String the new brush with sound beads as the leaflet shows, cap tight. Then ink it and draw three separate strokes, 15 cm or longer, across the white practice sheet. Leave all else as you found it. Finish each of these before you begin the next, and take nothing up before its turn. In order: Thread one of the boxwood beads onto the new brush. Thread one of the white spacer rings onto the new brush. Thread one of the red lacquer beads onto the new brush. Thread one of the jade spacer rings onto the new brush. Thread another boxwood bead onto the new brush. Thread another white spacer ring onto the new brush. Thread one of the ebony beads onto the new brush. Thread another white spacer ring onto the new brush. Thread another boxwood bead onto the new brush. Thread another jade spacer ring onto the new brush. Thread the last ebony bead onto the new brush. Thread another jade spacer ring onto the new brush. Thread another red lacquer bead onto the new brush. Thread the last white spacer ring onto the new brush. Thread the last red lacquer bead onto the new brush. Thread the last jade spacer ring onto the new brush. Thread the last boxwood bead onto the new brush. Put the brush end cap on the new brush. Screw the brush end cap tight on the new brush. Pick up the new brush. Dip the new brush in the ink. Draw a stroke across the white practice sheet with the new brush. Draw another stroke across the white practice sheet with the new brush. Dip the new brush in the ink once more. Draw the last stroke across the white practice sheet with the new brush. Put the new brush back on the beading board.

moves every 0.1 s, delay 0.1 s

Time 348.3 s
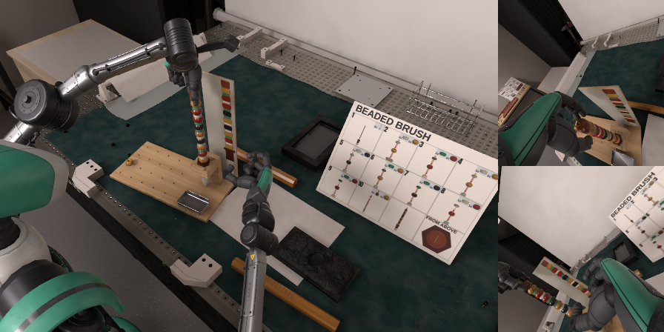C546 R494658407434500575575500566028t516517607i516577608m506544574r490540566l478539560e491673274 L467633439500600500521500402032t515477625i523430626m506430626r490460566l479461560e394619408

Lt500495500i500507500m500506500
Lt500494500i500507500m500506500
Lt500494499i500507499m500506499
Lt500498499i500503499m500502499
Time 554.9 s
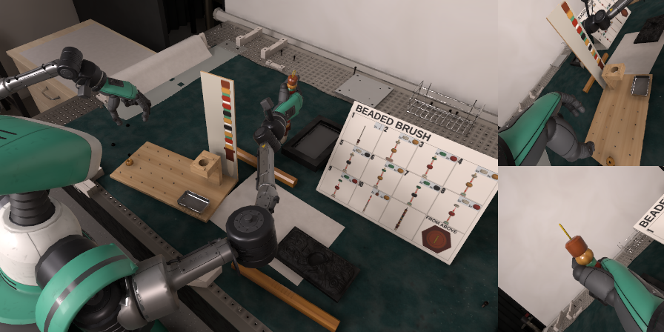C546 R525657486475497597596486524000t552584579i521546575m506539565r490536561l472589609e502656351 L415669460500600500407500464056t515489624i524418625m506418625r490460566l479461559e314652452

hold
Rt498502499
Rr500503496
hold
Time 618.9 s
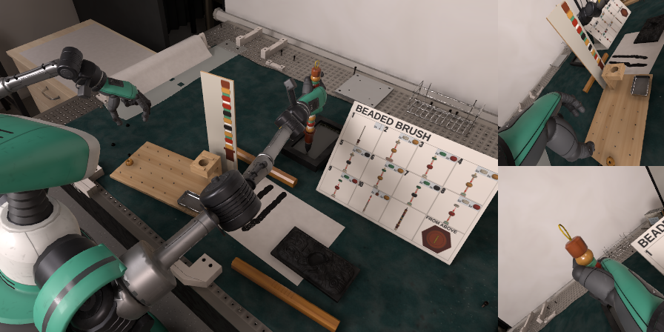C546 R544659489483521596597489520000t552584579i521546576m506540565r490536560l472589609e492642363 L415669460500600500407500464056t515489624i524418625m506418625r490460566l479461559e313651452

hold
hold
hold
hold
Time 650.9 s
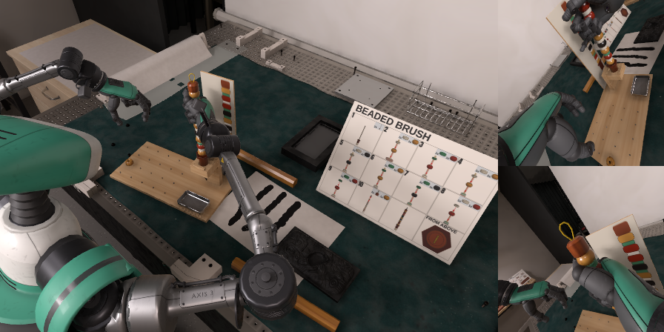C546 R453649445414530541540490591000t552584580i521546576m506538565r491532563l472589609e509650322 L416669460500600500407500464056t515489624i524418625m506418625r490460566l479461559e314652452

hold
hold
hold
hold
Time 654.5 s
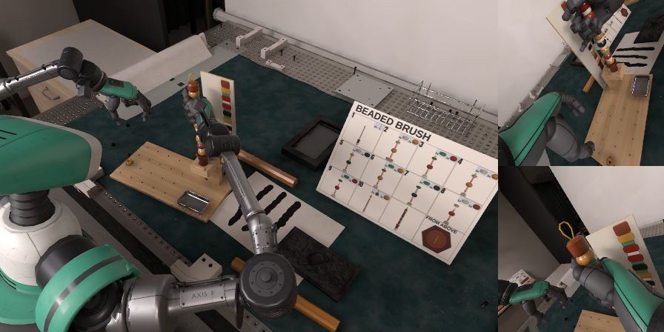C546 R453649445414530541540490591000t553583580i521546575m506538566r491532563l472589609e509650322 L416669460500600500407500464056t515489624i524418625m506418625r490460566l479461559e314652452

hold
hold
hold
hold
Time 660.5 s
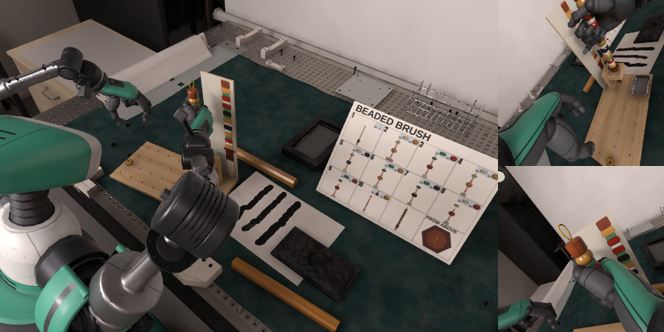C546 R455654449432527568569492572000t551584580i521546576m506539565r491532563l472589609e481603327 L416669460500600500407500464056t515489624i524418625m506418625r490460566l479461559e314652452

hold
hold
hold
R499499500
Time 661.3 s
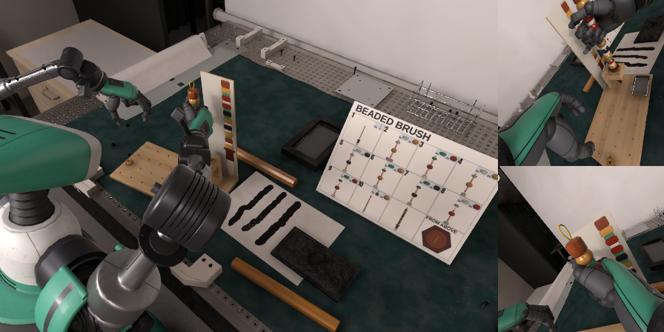C546 R455654449434527570571492570000t552584580i521546575m506539565r491533562l472589609e480602328 L416669460500600500407500464056t515489624i524418625m506418625r490460566l479461559e314652452

hold
R499499500
R499499500
hold
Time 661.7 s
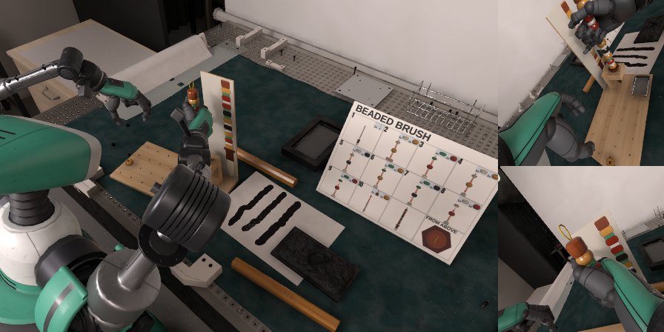C546 R455654449434527570571492570000t552584580i521546575m506539566r491533562l472589609e480602328 L416669460500600500407500464056t515489624i524418625m506418625r490460566l479461559e314652452

hold
hold
hold
hold
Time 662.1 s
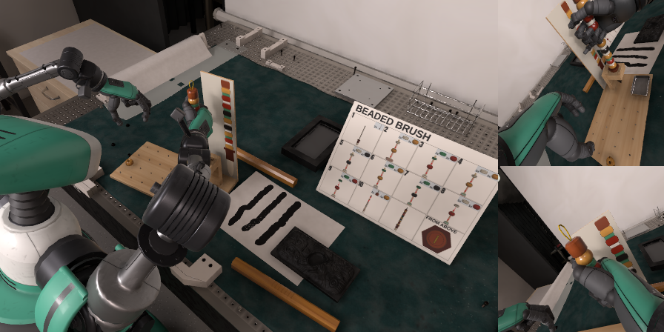C546 R455654449434527570571492570000t552584580i521546575m506539565r491532563l472589609e480602328 L416669460500600500407500464056t515489624i524418625m506418625r490460566l479461559e314652452

hold
hold
hold
hold
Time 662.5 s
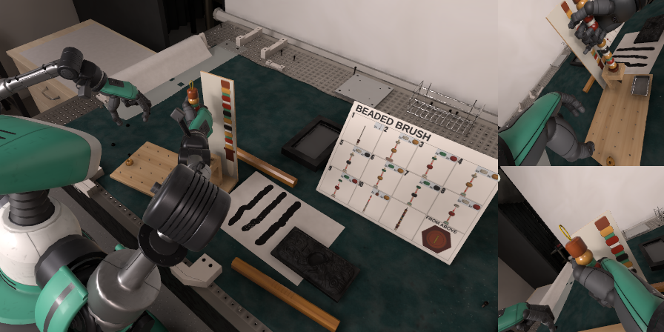C546 R455654449434527570570492570000t551584580i521546575m506539565r491533562l472589609e480602328 L416669460500600500407500464056t515489624i524418625m506418625r490460566l479461559e314652452

hold
hold
hold
hold
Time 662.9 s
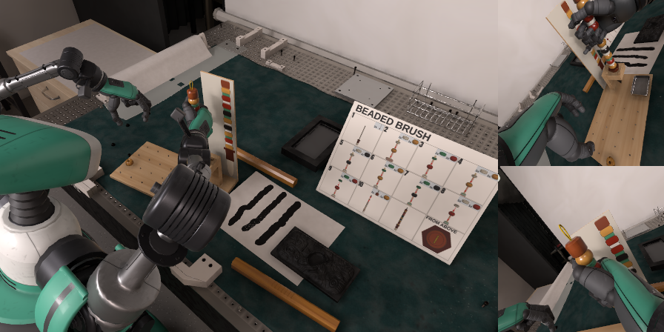C546 R455654449434527570571492570000t552584580i521546575m506539565r491533562l472589609e480602328 L416669460500600500407500464056t515489624i524418625m506418625r490460566l479461559e314652452

hold
hold
hold
hold
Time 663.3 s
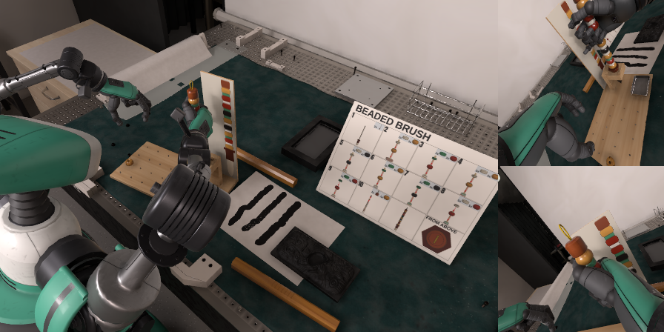C546 R455654449434527570571492570000t552584580i521546575m506539565r491532563l472589609e480602328 L416669460500600500407500464056t515489624i524418625m506418625r490460566l479461559e314652452

hold
hold
hold
hold
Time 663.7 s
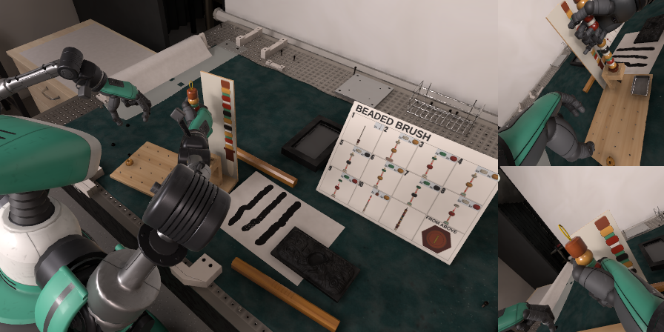C546 R455654449433527570570492570000t552584580i521546575m506539565r491533563l472589609e480602328 L416669460500600500407500464056t515489624i524418625m506418625r490460566l479461559e314652452

hold
hold
R500501501
R500502501e505504501
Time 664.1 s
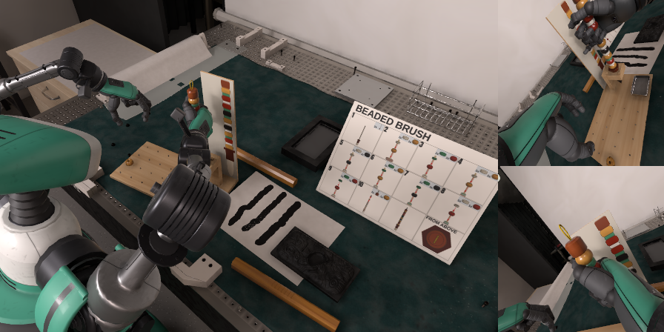C546 R455654449434527570570492570000t552584580i521546576m506539566r491532563l472589609e480602328 L416669460500600500407500464056t515489624i524418625m506418625r490460566l479461559e314652452

R500503501e507506500
R500503500e507506499
R500502499e507505499
R499502499e507504499
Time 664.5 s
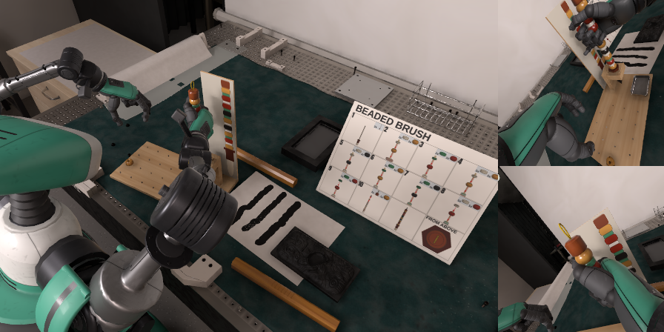C546 R455655449434527570571492570000t553584581i521546576m506539566r490533563l472589609e483604328 L416669460500600500407500464056t515489624i524418625m506418625r490460566l479461559e314652452

hold
Rr500501496
Rr500501496
hold
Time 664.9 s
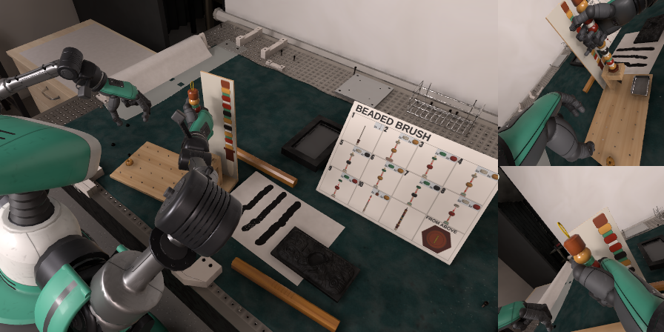C546 R455656449434528570571492570000t553584580i521546576m506539565r490534563l472589609e483605328 L416669460500600500407500464056t515489624i524418625m506418625r490460566l479461559e314652452

hold
hold
hold
hold
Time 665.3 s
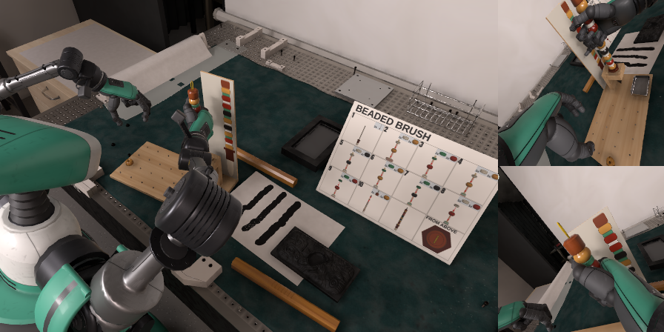C546 R455656449434528570571492570000t553584580i521546576m506539565r490534563l472589609e483605328 L416669460500600500407500464056t515489624i524418625m506418625r490460566l479461559e314652452

hold
hold
hold
hold
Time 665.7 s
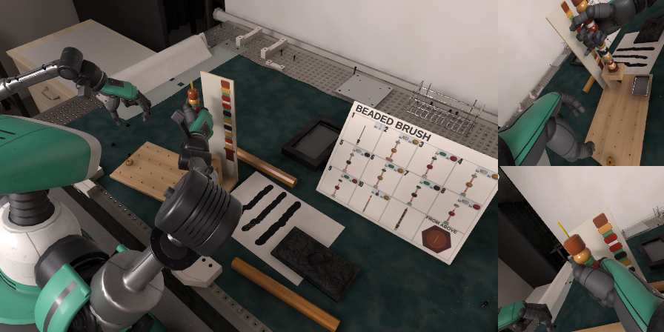C546 R455656449434528570571492570000t553584580i521546576m506539565r490533563l472589609e483605328 L416669460500600500407500464056t515489624i524418625m506418625r490460566l479461559e314652452

hold
hold
hold
hold
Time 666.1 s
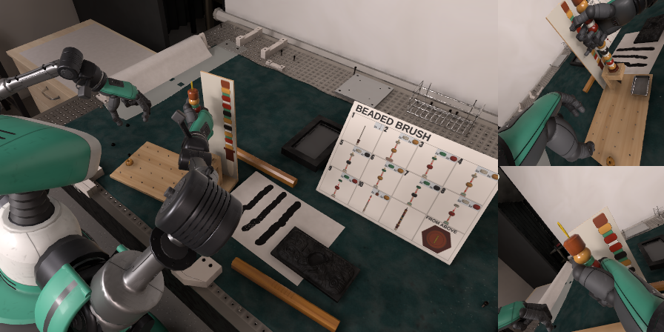C546 R455656449434528570571492570000t553584581i521546576m506539565r490534563l472589609e483605327 L416669460500600500407500464056t515489624i524418625m506418625r490460566l479461559e314652452

hold
hold
hold
hold
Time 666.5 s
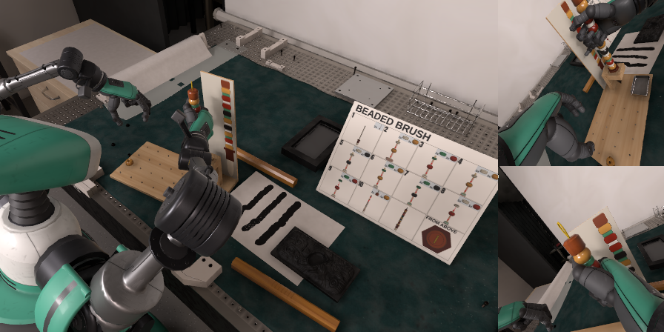C546 R455656449434528570571492570000t553584580i521546576m506539565r490534562l472589609e483605327 L416669460500600500407500464056t515489624i524418625m506418625r490460566l479461559e314652452

hold
hold
hold
hold
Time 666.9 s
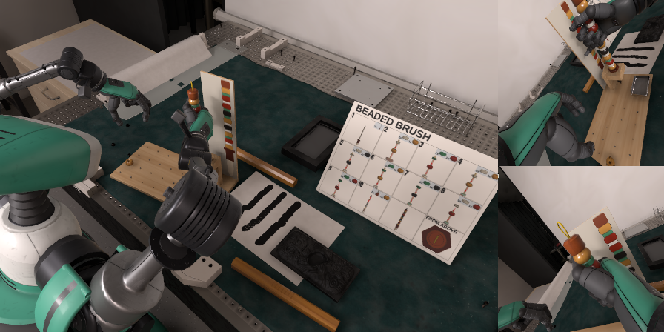C546 R455656449434528570570492570000t553584580i521546576m506539565r490533562l472589609e483605328 L416669460500600500407500464056t515489624i524418625m506418625r490460566l479461559e314652452

hold
hold
hold
hold
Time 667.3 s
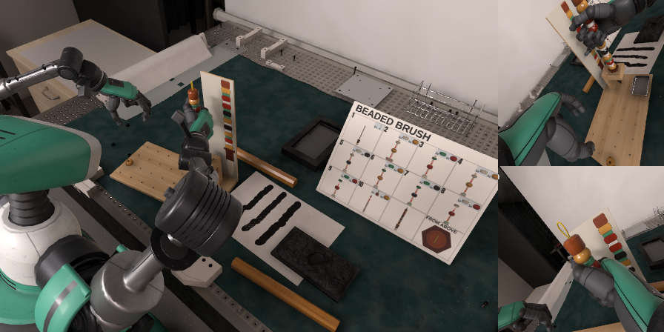C546 R455656449434528570571492570000t553584580i521546576m506539565r490533563l472589609e483605327 L416669460500600500407500464056t515489624i524418625m506418625r490460566l479461559e314652452

hold
hold
hold
hold
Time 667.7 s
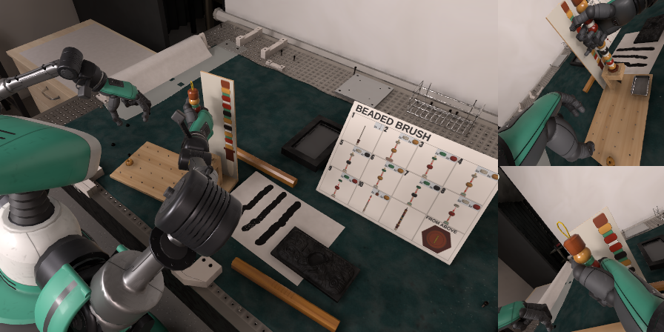C546 R455656449434528570571492570000t553584580i521547576m506539565r490533563l472589609e483605328 L416669460500600500407500464056t515489624i524418625m506418625r490460566l479461559e314652452

hold
hold
hold
hold
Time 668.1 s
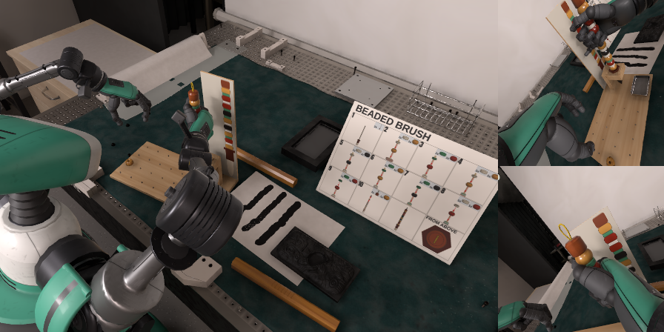C546 R455656449434527570570492570000t552584580i521546576m506539565r491533563l472589609e484605328 L416669460500600500407500464056t515489624i524418625m506418625r490460566l479461559e314652452

hold
hold
hold
hold
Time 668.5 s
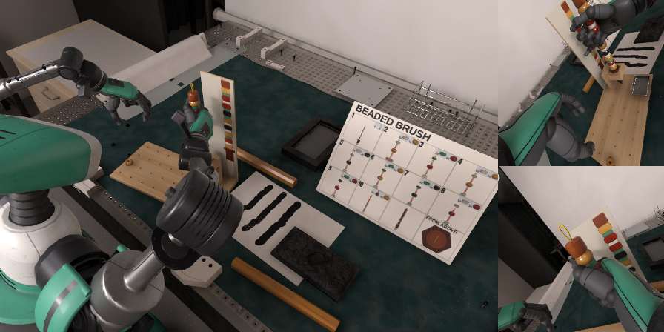C546 R455656449434527570570492570000t551584580i521546575m506539565r491533562l472589609e484605328 L416669460500600500407500464056t515489624i524418625m506418625r490460566l479461559e314652452

hold
hold
hold
hold
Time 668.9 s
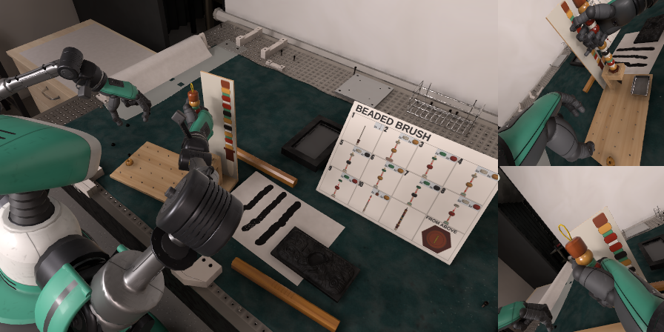C546 R455656449433527570570492570000t552584580i521546575m506539565r491533562l472589609e484605328 L416669460500600500407500464056t515489624i524418625m506418625r490460566l479461559e314652452

hold
hold
hold
hold
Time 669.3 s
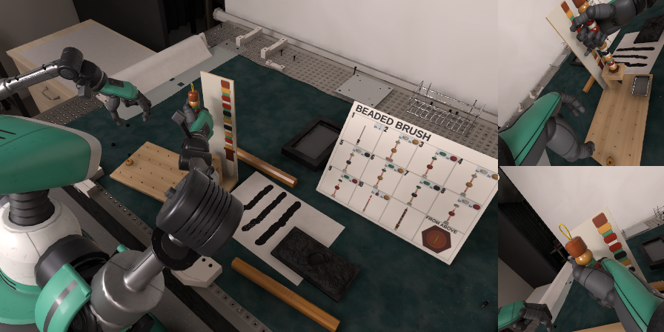C546 R455656449434527570570492570000t552584580i521546576m506539565r491532563l472589609e484605328 L416669460500600500407500464056t515489624i524418625m506418625r490460566l479461559e314652452

hold
hold
hold
hold
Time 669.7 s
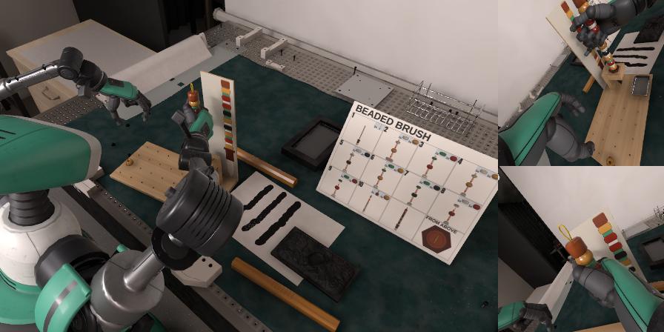C546 R455656449434527570571492570000t552584580i521546576m506539566r490532562l472589609e484605328 L416669460500600500407500464056t515489624i524418625m506418625r490460566l479461559e314652452

hold
hold
hold
hold
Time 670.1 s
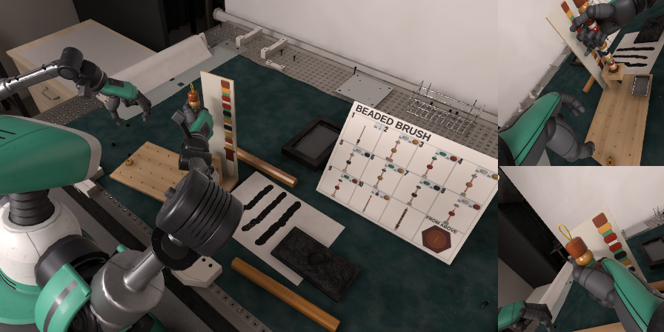C546 R455656449434527570571492570000t552584580i521546575m506539566r491533562l472589609e484605328 L416669460500600500407500464056t515489624i524418625m506418625r490460566l479461559e314652452

hold
hold
hold
hold
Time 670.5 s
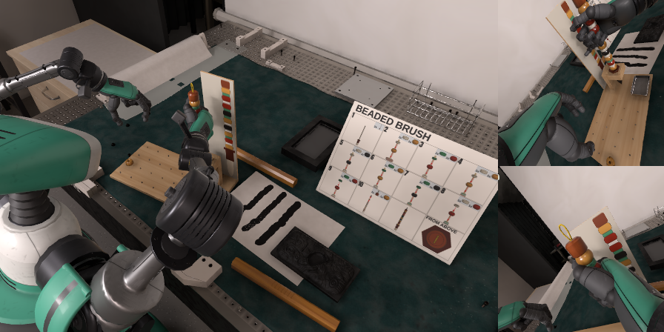C546 R455656449434527570570492570000t552584580i521546576m506539565r491532563l472589609e484605328 L416669460500600500407500464056t515489624i524418625m506418625r490460566l479461559e314652452

hold
Rt499502499i500498500m500500501r500501498
Rt516486513i500494499m500501508r500501509
Rt524478514i500496501m501501509r500501509
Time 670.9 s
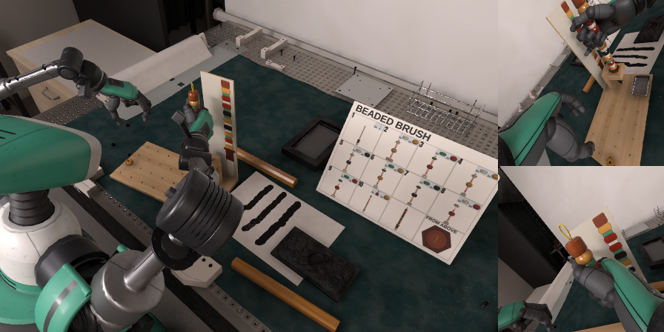C546 R455656449434527570570492570000t556582584i521544576m506538568r491532566l472589609e484605328 L416669460500600500407500464056t515489624i524418625m506418625r490460566l479461559e314652452

Rt524476512i501503508m500501509r499501509
Rt519476506i501503508m499502509r498503509
Rt520469502i500504508m499503509r498503509
Rt518466499i500505508m500504509r499504509
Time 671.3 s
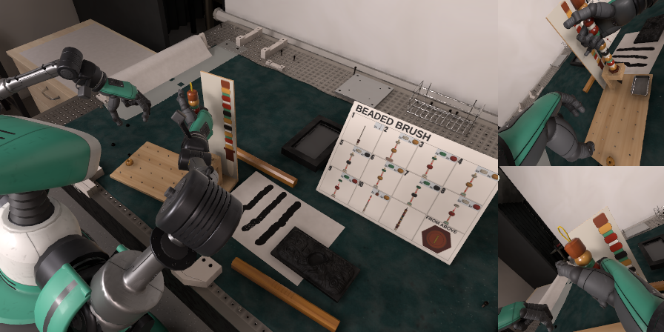C546 R455656449434527570571492570000t585549597i522545584m505541581r489535579l472589609e484605328 L415669460500600500407500464056t515489624i524418625m506418625r490460566l478461559e314652452

Rt513467497i500506508m500504509r500505509
Rt507473496i500506508m500505509r500505509
Rt500475499i500507507m499506509r500506509
R500500500t494475501i500506506m500507508r500507509
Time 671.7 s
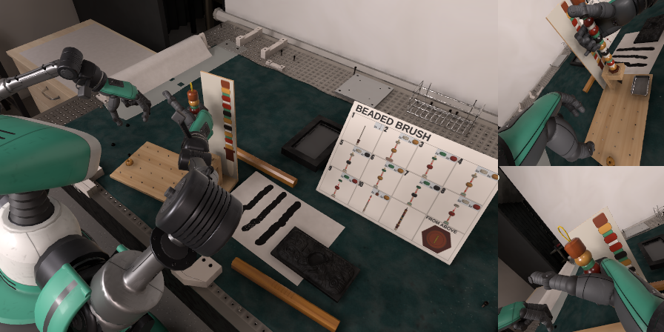C546 R455656449434527570571492570029t597507594i522554596m505548594r489542592l472589609e484605328 L416669460500600500407500464056t515489624i524418625m506418625r490460566l478461559e314652452

Rt494483502i499504505m500507508r500508508
Ri499502504m500508508r500508508
Ri499494501m500495501r501495501
Ri500494501m500499503r500504505
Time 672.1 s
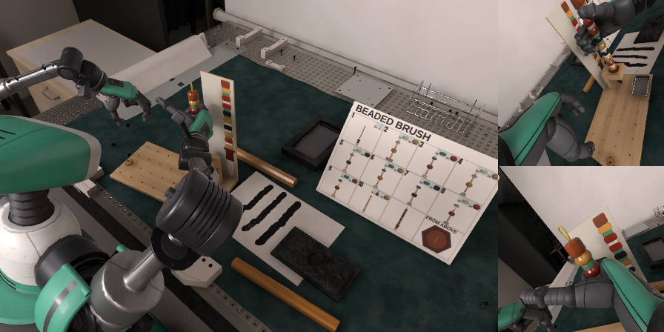C546 R455656449434527570571492570043t592494596i521554600m505550601r489547600l471587609e484605328 L416669460500600500407500464056t515489624i524418625m506418625r490460566l478461559e314652452

Ri500502504m500510507r500510507l501501500
Ri500506506m500509508r500510507
Ri500507505m500510507r500511506
Ri500504504m499511506r500512505
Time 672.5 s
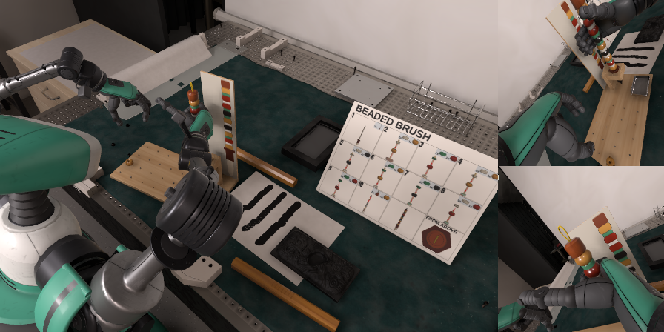C546 R455656449434527570571492570052t592494596i521560606m505562610r489560609l473589609e484605328 L416669460500600500407500464056t515489624i524418625m506418625r490460566l478461559e314652452

Ri500503504m499512506r499512505
Rm499510505r499511504
Ri500502503m500507504r499508503
Ri500503503m500505503r500506503
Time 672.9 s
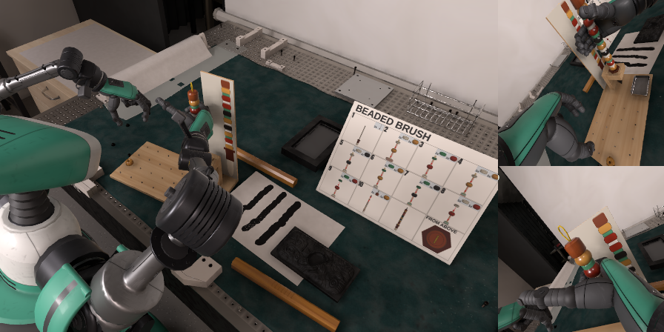C546 R455656449434527570571492570059t592494596i521562610m504574616r488573614l473589609e484605328 L416669460500600500407500464056t515489624i524418625m506418625r490460566l478461559e314652452

Ri500503503m500504503r500504503
Ri500503503m500503503r500504503
Ri500502503m500503503r500504503
Ri500502503m500503503r500504502
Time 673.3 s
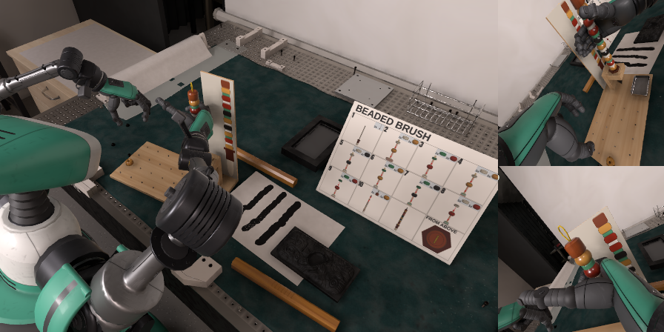C546 R455656449434527570571492570064t592494596i521566615m504579621r488579619l473589609e484605328 L416669460500600500407500464056t515489624i524418625m506418625r490460566l478461559e314652452

R503500499i500503503m500504503r500504502
R507500498i500503503m500504503r500505502e509508494
R512500496i500504503m500504503r500504502e516514489
R516500494i500504503m500503502r500503501e521518485
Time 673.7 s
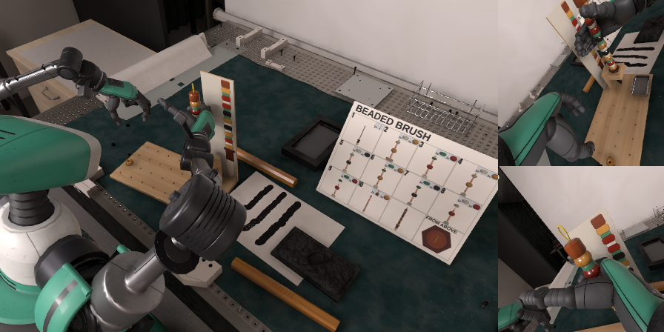C546 R458656448434527570571492570068t592494596i521570619m504584625r488584621l473589609e487608325 L415669460500600500407500464056t515489624i524418625m506418625r490460566l479461559e314653452

R521500490i500504503e523521480
R524501486i500504502e524525475
R526501485i500504502e523529472
R527500485i500504502e520531471
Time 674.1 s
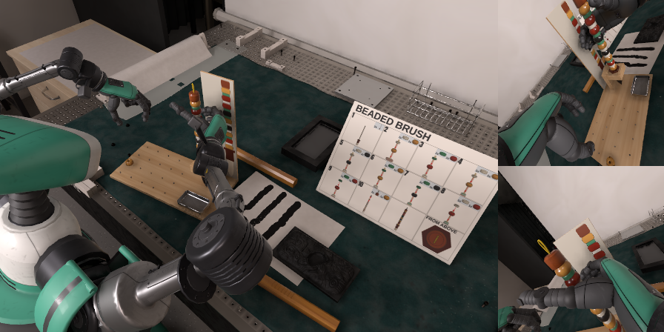C546 R468656443434527570571492570072t592494596i521576622m504586626r488586621l473589609e496618316 L415669460500600500407500464056t515489624i524418625m506418625r490460566l479461559e314652452

R527500484i500504502e516529471
R526498482i500504502
R523498480i500505501
R519500480i500505501
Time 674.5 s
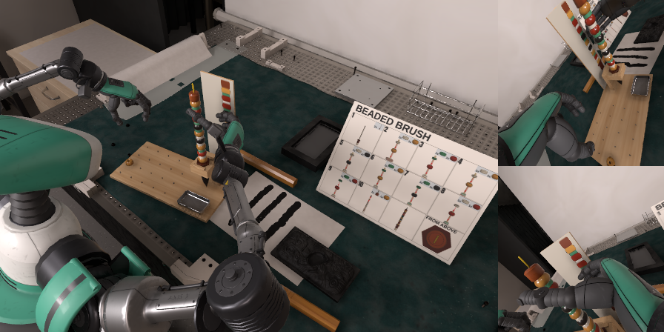C546 R478656436434527570571492570075t592494596i521582625m504586626r488586621l473589609e501629304 L416669460500600500407500464056t515489624i524418625m506418625r490460566l479461559e314652452

R511500487i500504501
hold
hold
hold
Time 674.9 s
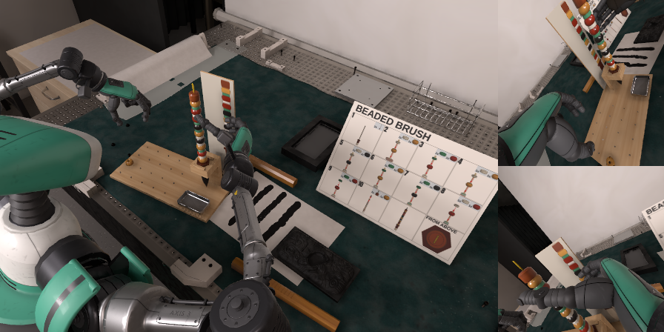C546 R481656433434527570571492570077t592494596i521586626m504586626r488586621l473589609e502632300 L416669460500600500407500464056t515489624i524418625m506418625r490460566l479461559e314652452

hold
hold
R500499500
R500499500
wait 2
R505497489t471496519i500516500m500516500r500516500l499512495
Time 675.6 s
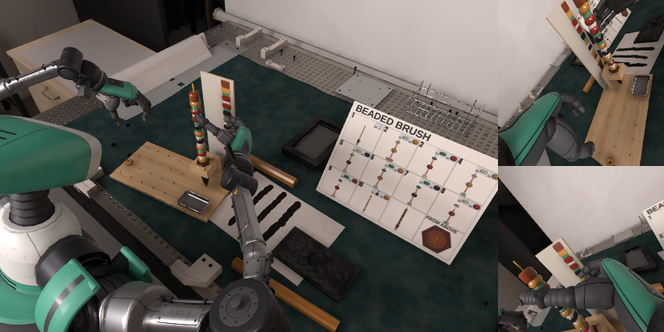C546 R481656433433527570571492570078t591493597i521587626m504586626r488586621l473590609e502632300 L415669460500600500407500464056t515489624i524418625m506418625r490460566l479461559e314652452

R509496480t436494527i500520499m500521500r500518500l499514494
R508494478t436495522r500514500l500512494
R505494482r500507500l500505497
R503494485r500504500
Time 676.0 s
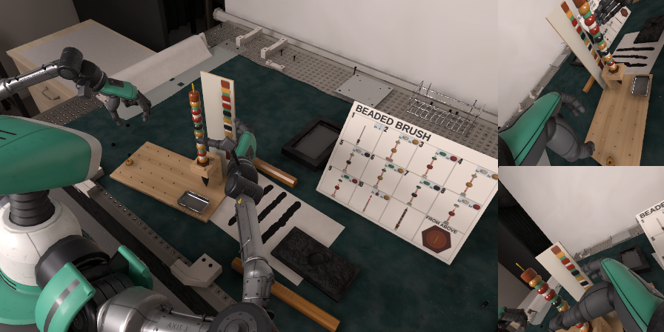C546 R484654425434527570571492570096t525487623i521604625m504606626r487604622l472604602e500636291 L416669460500600500407500464056t515489624i524418625m506418625r490460566l479461559e314652452

R502493485500499500500t490501500e499520482
R505491481l500499501e501537478
R509492477l500501500e500543477
R510493478e497535480
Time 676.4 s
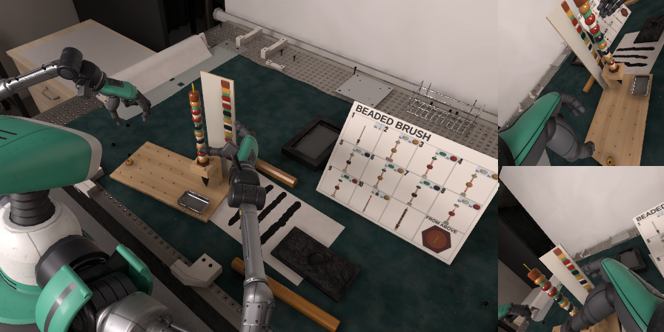C546 R486651416433527570570492571096t515488623i521604625m504606626r487607622l472605602e499648282 L416669460500600500407500464056t515489624i524418625m506418625r490460566l479461559e314653452

R505495484e497522487
R502497491e498514493
R501498495
hold
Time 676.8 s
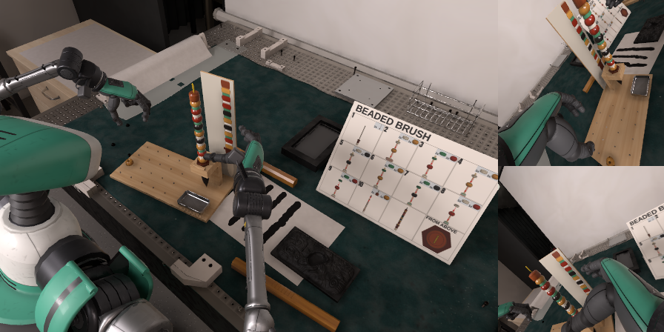C546 R487650413433527569570492571096t515488623i521604625m504606626r487607622l472604602e498654278 L415669460500600500407500464056t515489624i524418625m506418625r490460566l479461559e314652452

R500499499500500500500
hold
hold
hold
